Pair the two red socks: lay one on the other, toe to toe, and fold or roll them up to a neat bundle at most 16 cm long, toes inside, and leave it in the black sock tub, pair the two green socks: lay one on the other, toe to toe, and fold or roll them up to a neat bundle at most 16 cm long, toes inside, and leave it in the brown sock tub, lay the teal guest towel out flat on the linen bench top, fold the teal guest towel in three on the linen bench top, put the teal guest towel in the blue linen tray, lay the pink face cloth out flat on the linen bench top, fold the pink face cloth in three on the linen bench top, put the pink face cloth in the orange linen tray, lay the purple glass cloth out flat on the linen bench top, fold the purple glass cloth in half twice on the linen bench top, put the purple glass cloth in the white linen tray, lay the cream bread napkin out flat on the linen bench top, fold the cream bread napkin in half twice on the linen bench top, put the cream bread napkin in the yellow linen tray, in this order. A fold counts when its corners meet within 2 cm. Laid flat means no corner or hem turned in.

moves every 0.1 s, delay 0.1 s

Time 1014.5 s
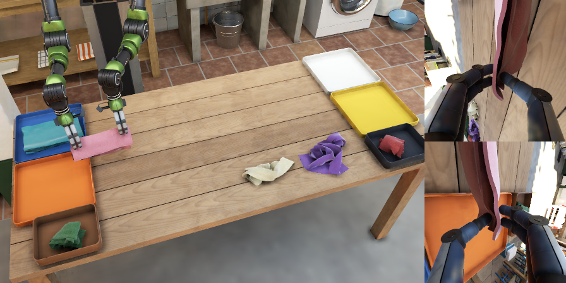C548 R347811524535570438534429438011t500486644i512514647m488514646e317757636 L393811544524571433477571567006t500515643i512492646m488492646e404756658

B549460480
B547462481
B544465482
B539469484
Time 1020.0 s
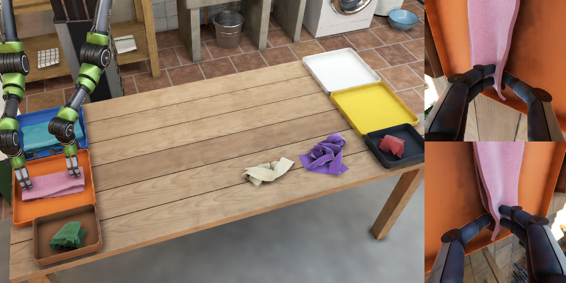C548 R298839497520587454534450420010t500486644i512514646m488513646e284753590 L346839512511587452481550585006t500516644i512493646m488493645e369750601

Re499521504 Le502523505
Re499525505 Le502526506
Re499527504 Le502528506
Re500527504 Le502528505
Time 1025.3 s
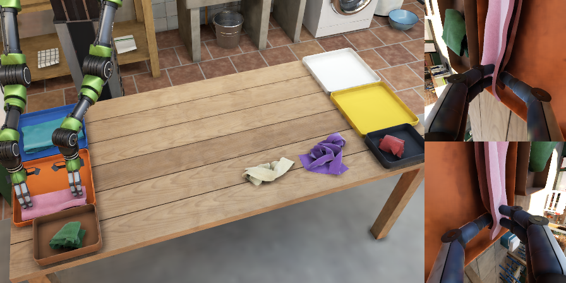C548 R306838473529567432526426438010t500487644i512514647m488513646e285763582 L354838486517568428485574566006t500515644i512492646m488492646e370761595

Rt500486501i500513500m500513500 Lt500513501i500481500m500482500
R500497502501500501500t500487501i500512500m500512501 Lt500511501m500486500
Rt500494500i500506500m500506500 Lt500505500
Rt500498500 Lt500502500
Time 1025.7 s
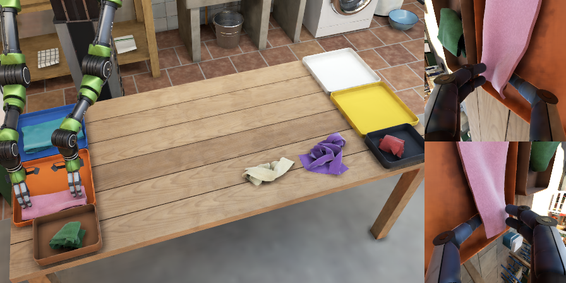C548 R306837473528571435527429435036t500473645i512526647m488526646e286761581 L354838486516571431484571569034t500527645i512475646m488476646e370759593

R501499501
hold
hold
hold
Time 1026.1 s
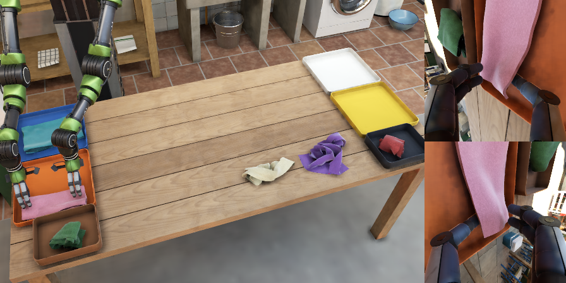C548 R306837473528571435528429435040t500470645i512528647m488528646e286761581 L354838486516571431484571569039t500529645i512472646m488472646e370759593

hold
hold
R500498502
R500498503 L501498503
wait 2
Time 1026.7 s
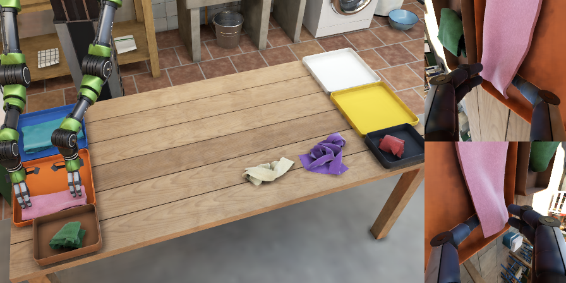C548 R306837473528571435528429435040t500471645i512528647m488528646e286761581 L354838487516571431484571569039t500529645i512472646m488472646e370759593

hold
hold
R500499503501500500500 L499499505501500500500
R499499506 L498499509502500501500
R498499509502500501500 L497498514503500501500
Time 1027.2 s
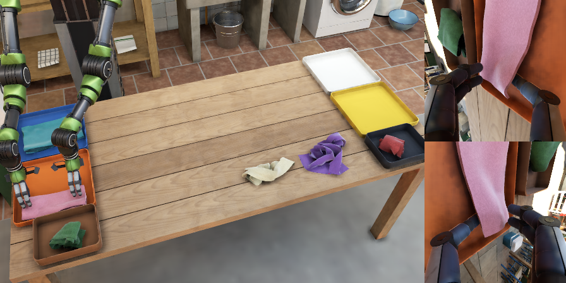C548 R306837473528571435528430435040t500471645i512528647m488528646e286762581 L354837487516571431484570569039t500529645i512472646m488472646e370760593

R496499513503500502500 L496497517503500501500
R496498516503500502500 L495497519503500501500
R495498519503500501500 L494497520503500501500
R495496519503500501500 L494496520503500501500
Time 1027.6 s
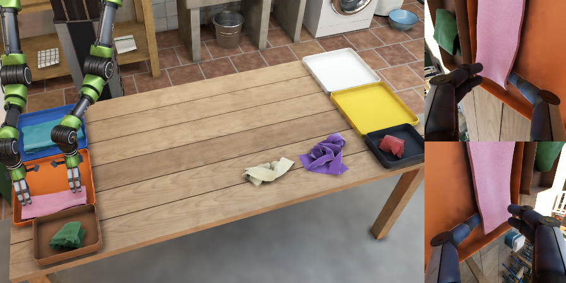C548 R305837477527573437529432433040t500471645i512528647m488528646e285764584 L352837492515574434484568572039t500529645i512472646m488472646e371763597

R494495520504500501500 L494495520504500501500
R495492518 L495492518
R495489517503500502500 L496490517503500500500
R497485513503500502500 L497486513503500500500
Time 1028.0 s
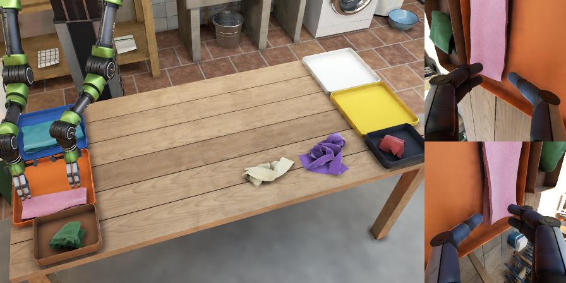C548 R303836483526576440529435430040t500471645i512528647m488528646e284768589 L350836498514576437483565574039t500529645i512472646m488472646e371767602

R498482509504500502500 L498482509504500501500
R499480505504500501500 L499480504504500501500
R500480502504500501500 L500479501504500501500
R500480500503500501500 L501480499503500501500
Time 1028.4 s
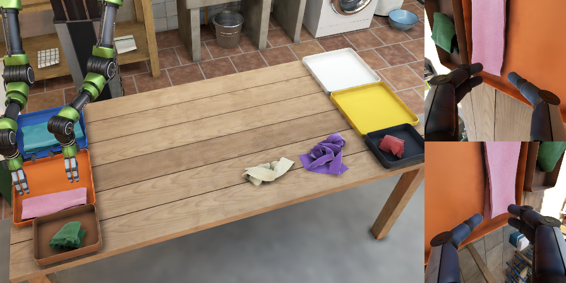C548 R302830485524579443531438428040t500471645i512528647m488528646e284769591 L349830501514579440483562577039t500529645i512472646m488472646e371768603

R501481500502500501500 L501481499503500501500
R501484500502500501500 L502484499
R501487500 L502487500502500500500
L501492500
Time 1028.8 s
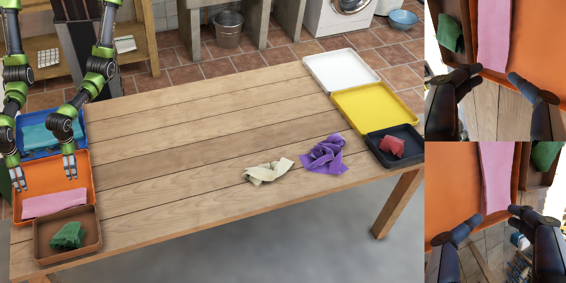C548 R302825485523580445531441426040t500471645i512528647m488528646e285768589 L349825500513581442482559579039t500529645i512472646m488472646e371767602

hold
R501498501
hold
hold
R499498503498497500500t500492500i500509500m500509500 L502492501497503501500t500509500i500491500m500491500
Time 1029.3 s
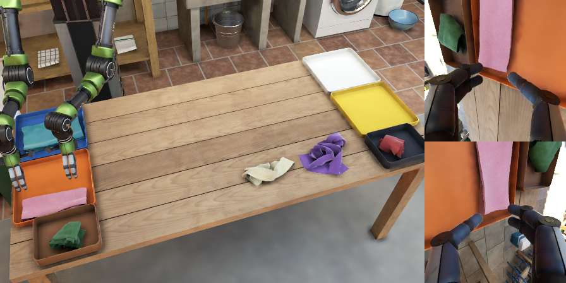C548 R302824485523581446531441426040t500471645i512528647m488528646e285768588 L350824500513581443482558579039t500529645i512472646m488472646e371766601

R498497505495494500500t500483500i500517500m500517500 L503486501493507501500t500517500i500483500m500482500
R498494504492488500500t500476500i500524500m500524500 L506484501489515501500t500524500i500476500m500475500
R500489502488482501500t500481500i500519500m500519500 L509486501486522500500t500519500i500481500
R502487500486477503500 L513487500484527499500i500488500
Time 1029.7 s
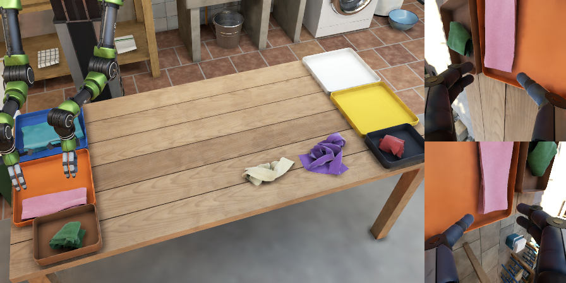C548 R301823485528578443537437432078t500452646i512546647m488546647e284770591 L350820500506577436489564576077t500548646i512454647m488453647e373769604

R503486500486474504500 L515487499483530497500
R504486499486473506500 L515486498483531495500
R503486499487473507500 L515486497484531493500
R503486499487473508500 L515486496485531491500
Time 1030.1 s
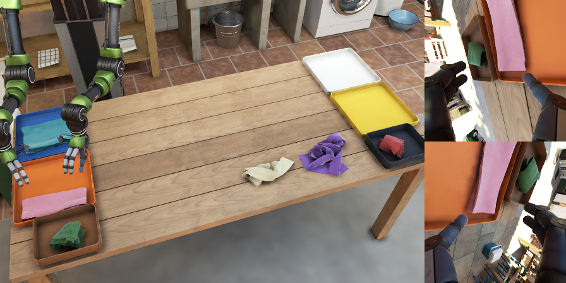C548 R303818485541570442556430455092t500445646i512554647m488553647e283773595 L354816499486564425515577562092t500555645i512446647m488446646e378775613

R503487499487472509500 L515487496486531489500
R504487499488472511500 L515488496487531487500
R505487498488472512500 L515489496488530485500
R505488498489473513500 L515488495488530484500
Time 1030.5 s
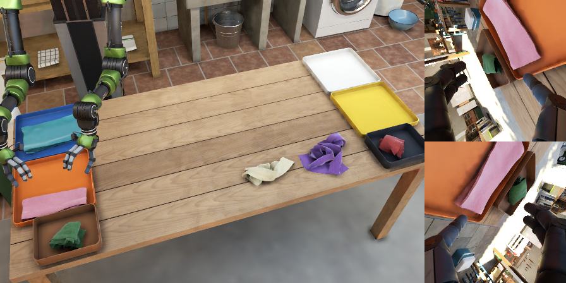C548 R304814484552567447573433485092t500445646i512554647m488554647e282774597 L358812497466556424543581540092t500555645i512446647m488446646e382777617

R505489498489473513500 L515489495489529483500
R505489498490473514500 L515491495489529482500
R506489498490474515500 L514491495490528481500
R506490498490474515500 L514492495491528479500
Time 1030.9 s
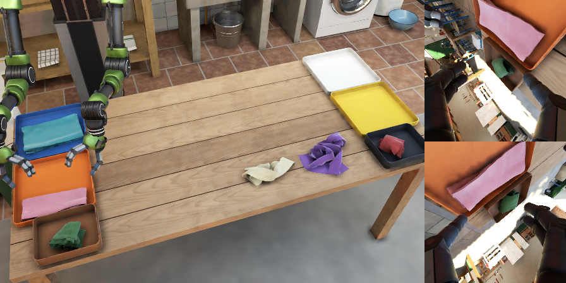C548 R306811484556570456581444516092t500445646i512554647m488554647e282774597 L363808495453555431566574513092t500555645i512446647m488446646e384778617

R506491498490475516500 L514492495492527478500
R506493498491475517500 L514494495492527478500
R506493498491476517500 L514495495493526478500
R506494497492476517500 L514495495493526477500
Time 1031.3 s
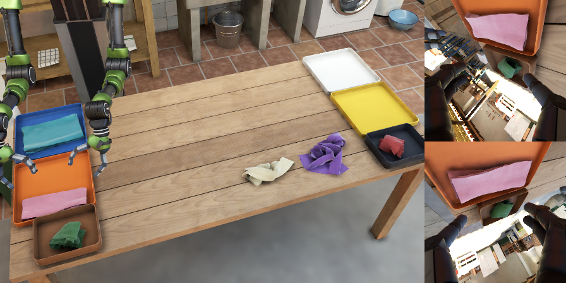C548 R308809483555575464581462545092t500445646i512554647m488554647e283773596 L367806493447561442581556484092t500555645i512446647m488446646e386777615

R507494498492476518500 L513494494493526476500
R507495498492477518500 L513494494494525475500
R507496498492477519500 L513495495494524475500
R507496498492478519500 L513495495495524475500
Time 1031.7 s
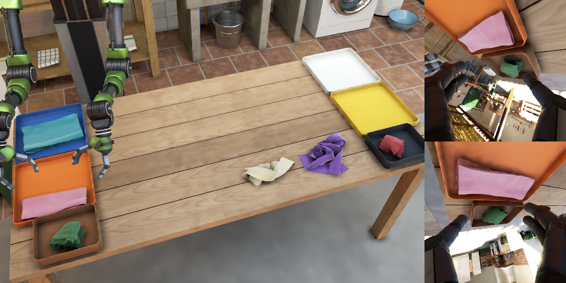C548 R310807482548583471571483568092t500445646i512554647m488554647e284772595 L371805491449572452584531457092t500555645i512446647m488446646e387775612

R508496498492478519500 L513495495495524474500
R509496498492478519500 L513496495495523473500
R509496498492479520500 L512496495495523473500
R509497498492479520500 L512496495496523473500
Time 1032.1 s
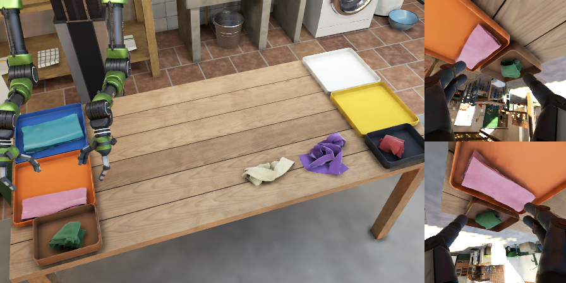C548 R312807481536589474554503584092t500445646i512554647m488554647e286772595 L376804490460583461575505434092t500555645i512446647m488446646e387774609

R509497498492479520500 L512496495496522473500
R509497498492480520500 L512497495497522472500
R510498498492480521500 L512497496497521472500
R510498498492481521500 L511497496497521471500
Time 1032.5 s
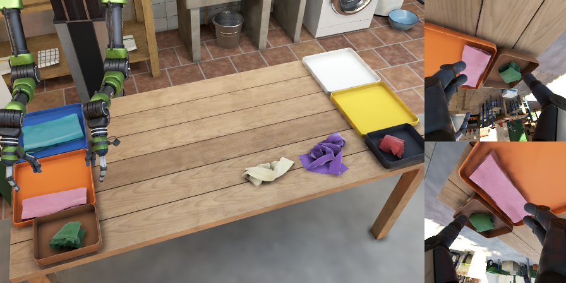C548 R315806480522594472530520593092t500445646i512554647m488554647e289772595 L380804488477591466554483418092t500555645i512446647m488446646e386772607

R510499499493481520500 L511497496497520472500
R509498499494484517500 L509498496498517476500
R507499499495488514500 L508499497498513481500
R504499500 L505499499499508488500
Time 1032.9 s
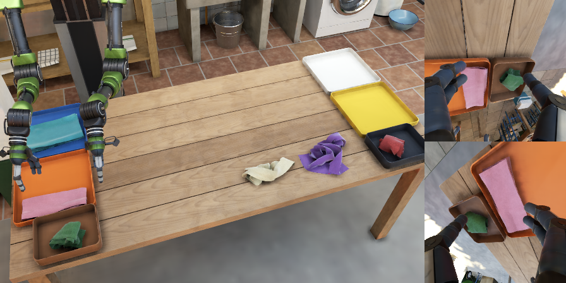C548 R317806479507594468506532595092t500445646i512554647m488554647e291772596 L384803487498594467528468409092t500555645i512446647m488446646e385772607

R502499501498496504500
hold
hold
R500499501500500500500
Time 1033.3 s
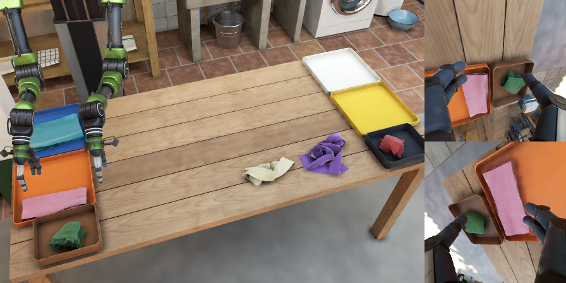C548 R318806479504594466499534594092t500445646i512554647m488554647e292772597 L385803486503594466521466408092t500555645i512446647m488446646e385772607

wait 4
R499500501 L499500500
hold
hold
L500499501
R500499501
hold
hold
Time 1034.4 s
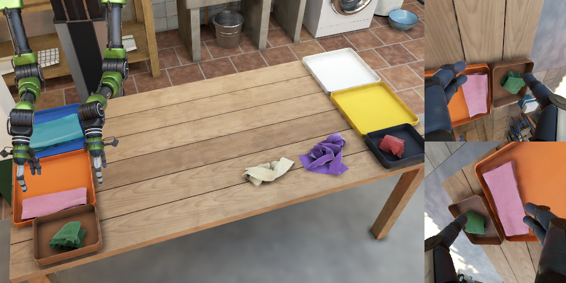C548 R318806479504594466499534594092t500445646i512554647m488554647e292772597 L385804486503594466521466408092t500555645i512446647m488446646e385772606

B500501500
B499505501
B499509501
B499514501
B499519502
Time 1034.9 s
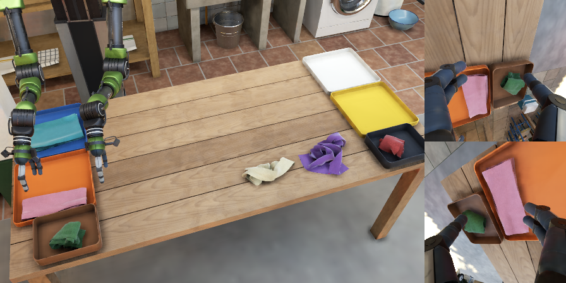C548 R320806479504594466499534594092t500445646i512554647m488554647e294772597 L386803486504594466521466408092t500555645i512446647m488446646e387772607

B498524503
B498528504
B498533504
B497537504
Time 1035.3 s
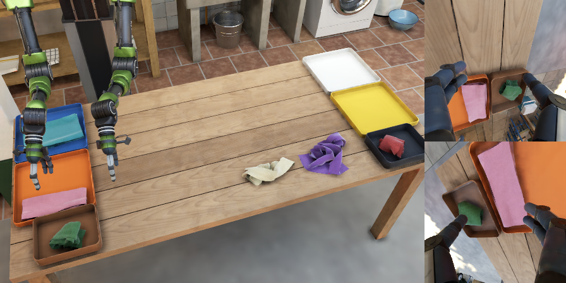C548 R331806481504594466499534594092t500445646i512554647m488554647e305772599 L398804489504594466522466408092t500555645i512446647m488446646e397772609

B497541505
B496545506
B496549506
B496552506
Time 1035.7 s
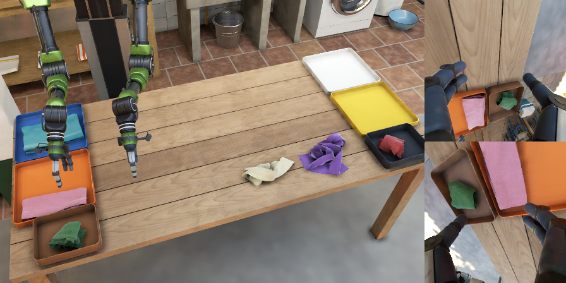C548 R352806484505594466497534594092t500445646i512554647m488554647e323772602 L419803493504594466523466409092t500555645i512446647m488446646e416772614

B496555506
B495558507
B495561507
B495564508
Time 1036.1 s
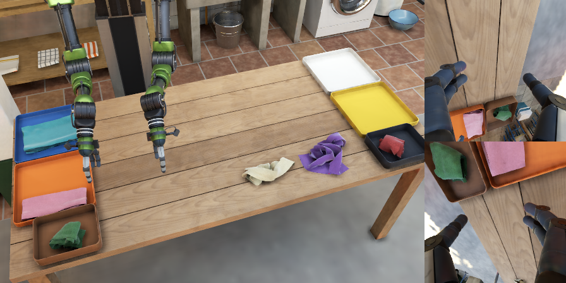C548 R379806489506594467495534594092t500445646i512554647m488554647e348772606 L446804500505594466525466409092t500555645i512446647m488446646e441772620

B495566508
B495568508
B495569508
B494570508
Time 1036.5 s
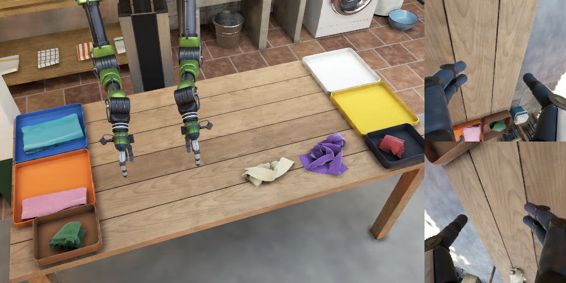C548 R412806496506594467493534594092t500445646i512554647m488554647e379772612 L479803508506594466527466410092t500555645i512446647m488446646e470772628

B494571509
B494572509
B494573508
B494573508
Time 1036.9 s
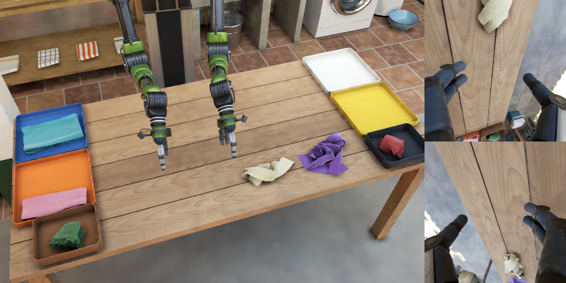C548 R448806505507594467491534594092t500445646i512554647m488554647e411772620 L514803518507594466530466411092t500555645i512446647m488446646e502772638

B495572509
B495571509
B494570508
B494568508
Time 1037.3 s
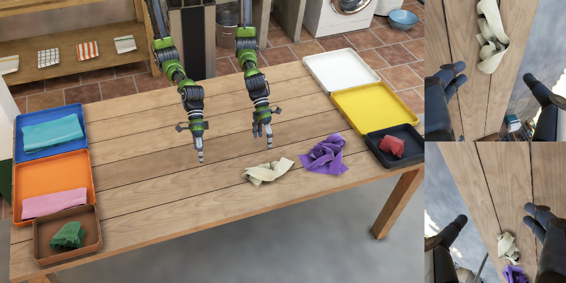C548 R484806514508594467488534593092t500445646i512554647m488554647e444772628 L550804529507594467532466412092t500555645i512446647m488446646e535772649

B495567508
B495565508
B495563508
B495560507
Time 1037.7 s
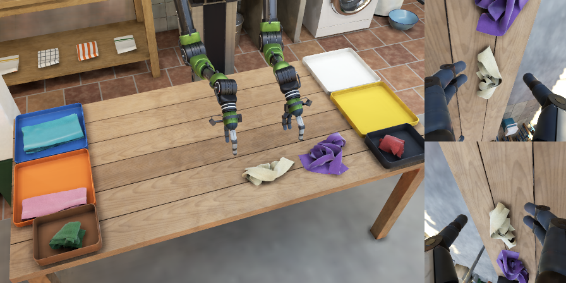C548 R517806524509594467486534593092t500445646i512554647m488554647e474772636 L582803540508594467534466412092t500555645i512446647m488446646e564772659

B496558506
B496554506
B496551506
B496547506
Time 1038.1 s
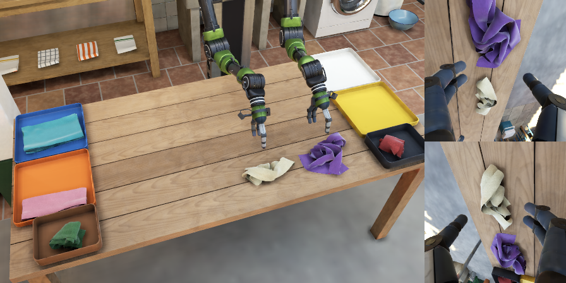C548 R545806532509594467484534593092t500445646i512554647m488554647e500772644 L610804550509594467536466413092t500555645i512446647m488446646e590772669

B496544506
B497540505
B497536504
B498531504
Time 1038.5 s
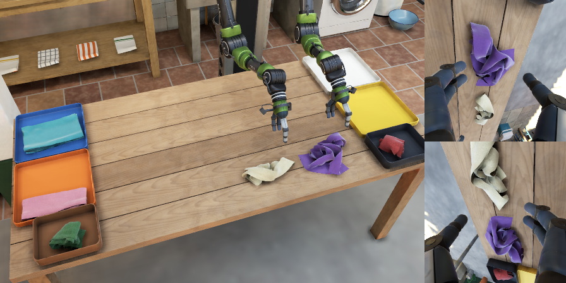C548 R567806540510594468482534592092t500445646i512554647m488554647e520772651 L632803559509594467537466414092t500555645i512446647m488446646e609772677

B498526503
R498499500 B498522502
B499517502
B499512502
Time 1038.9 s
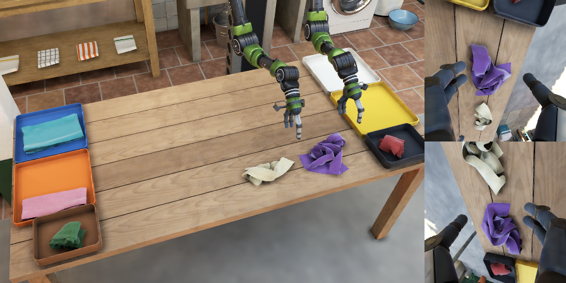C548 R580806544510594468481534592092t500445646i512554647m488554647e532772655 L644804564510594467538466414092t500555645i512446647m488446646e621772682

B499508501
hold
hold
hold
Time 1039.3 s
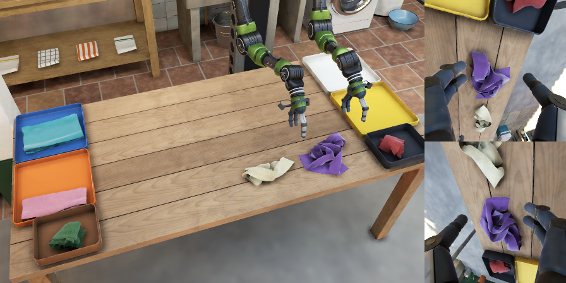C548 R584806546510594468481534592092t500445646i512554647m488554647e536772656 L649804566510594467538466414092t500555645i512446647m488446646e625772684

hold
hold
hold
R504497499502500501500t500504500i500497500m500496500 L499499502499499500500
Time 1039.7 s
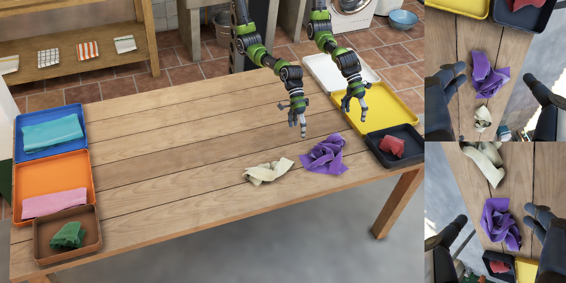C548 R584806545510594468481534592092t500445646i512554647m488554647e535772656 L648804566510594467538466414092t500555645i512446647m488446646e625772684

R507495495505500502500t500512500i500489500m500488500 L497498502499498501500
R512492491509501503500i500489500m500488500 L495498503499496501500
R516490488512501503500t500511500i500489500m500488500 L495498504498495501500
R519488486513501504500t500512500i500488500m500488500 L494498504498494501500
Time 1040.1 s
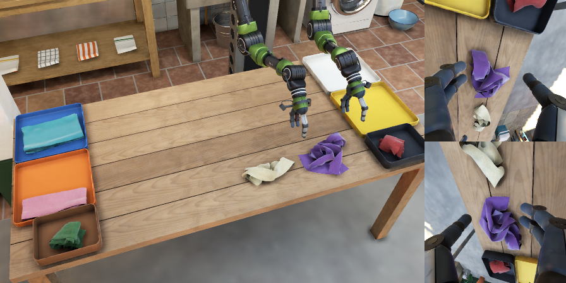C548 R586805544509596472481529594074t500454646i512546647m488545646e538769653 L647803566510594467540466415092t500555645i512446647m488446646e624772684

R520487486514501504500t500511500i500488500m500489500 L495497504498494501500
R520487486514501504500t500504500i500497500m500497500 L494497504498494501500
R519487487513501504500t500513497i500490498m500490498 L494497504498494502500
R516488489511500503500t500504499i500497499m500498499 L495497504498495501500
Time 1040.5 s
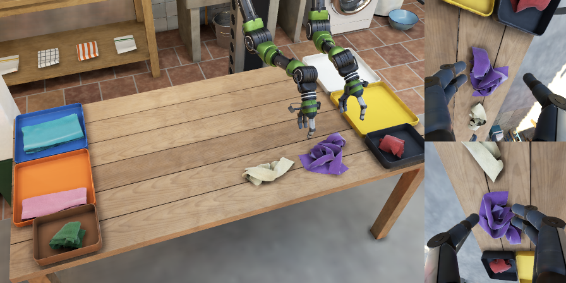C548 R592802540504599487481514597051t500465646i512534647m488533647e545757640 L646803567511593465546464419092t500555645i512446647m488446646e623773685

R512490492509500503500t500512497i500490498m500490498 L496497503498496501500
Rt500496501i500501501m500502501
hold
hold
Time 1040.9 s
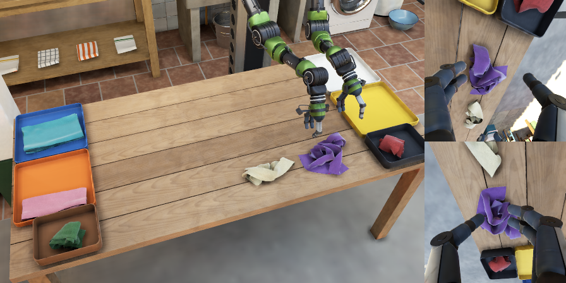C548 R597799536500600498481502598036t500474644i512528645m488527645e551744631 L645802567512593464550463422092t500555645i512446647m488446646e622774686

hold
hold
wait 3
R499500502
R499503502e501501498 L499498501e500502496
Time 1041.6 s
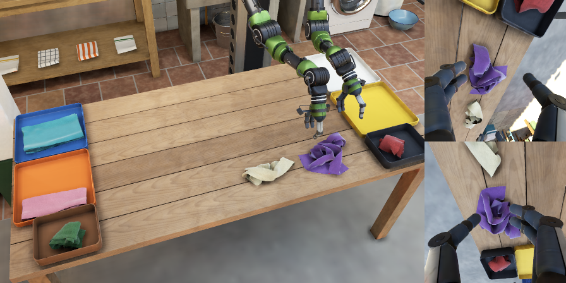C548 R597799536500600498481502598046t500468645i512531647m488531646e551743631 L644802567512593464551463422092t500555645i512446647m488446646e622774686

R499506502e501504498 Le500505495
R500510501e501508498 Le500509495
R500513501e501511498 Le501511494
R500516501e501514498 L500498501e501514493
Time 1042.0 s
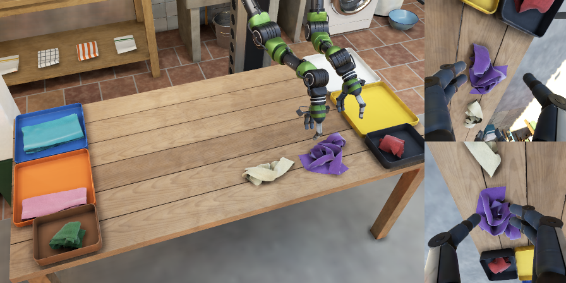C548 R597801536500600498481502598046t500468645i512531647m488531646e551745631 L644802567512593464551463422092t500555645i512446647m488446646e622775686

R499519501e501517498 Le501516492
R499522502e500520498 Le501518492
R499524502e500522498 Le501519491
R499526502e501523498 Le501520490
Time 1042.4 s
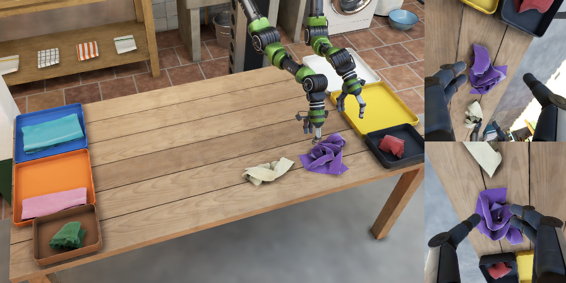C548 R597808536500600498481502598046t500468645i512531647m488531646e551751631 L644802567512593464551463422092t500555645i512446647m488446646e622781685

R499527501e501524498 Le501520489
R499528501e501524498 Le501521489
R500528501e501525498 Le501520488
R500527501e501525498 Le501520488
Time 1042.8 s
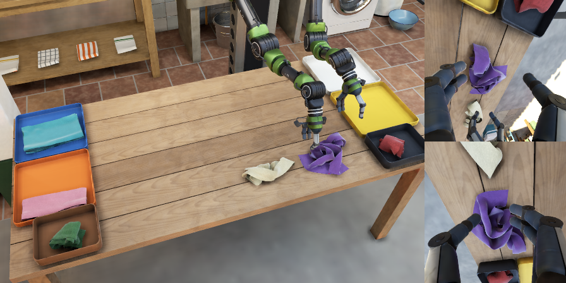C548 R597817536500600498481502598046t500468645i512531647m488531646e551760631 L644802567512592464551463422092t500555645i512446647m488446646e622788682

R500527502e501525498 Le501520488
R499526502e501525498 Le501519487
R499524502e500525498 Le501519487
R499522501e500522498 L500500501e501517488
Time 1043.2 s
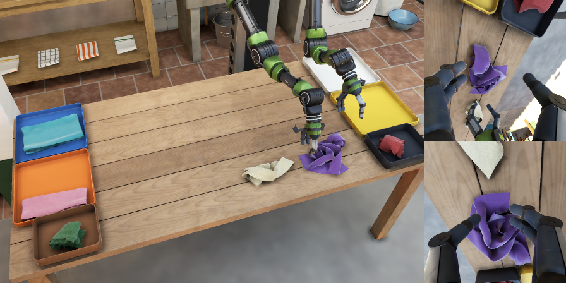C548 R597826536500600498481502598046t500468645i512531647m488531646e551769631 L644802567512593464551463422092t500555645i512446647m488446646e622795679

R499519501e501519498 Le501514489
R499516501e501515498 Le501511491
R500513501e501511498 Le501508492
R500510502
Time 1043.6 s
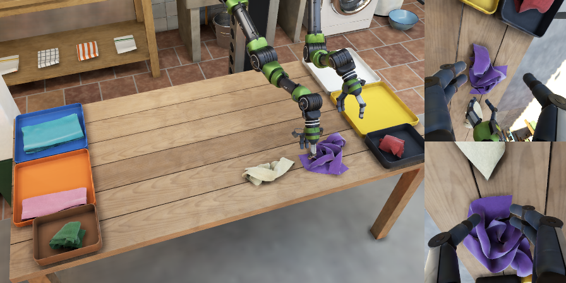C548 R597833536500600498481502598046t500468645i512531647m488531646e551777631 L644802567512593464551463422092t500555645i512446647m488446646e623800676

R500507502 L499500501
hold
hold
R499500501
